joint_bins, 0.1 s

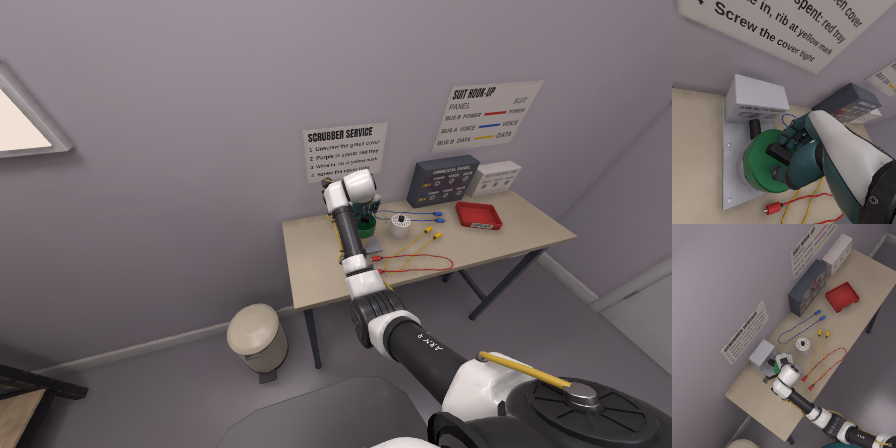R joints 39 -4 78 -25 -86 33, 611 -262 138, 0 0 -100, 81 -59 0, 32, tips 16 23 124, 21 69 125, 4 70 125, -13 73 122, -28 76 110. Torso joints 402. Base. Camera 77 -25 659, 69 -19 -69, -27 -96 0

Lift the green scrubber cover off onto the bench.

128 128 127 129 128 127 88 128 126 129 128 128 128 128 128 128 128 126 128 128 126 128 128 128 128 128
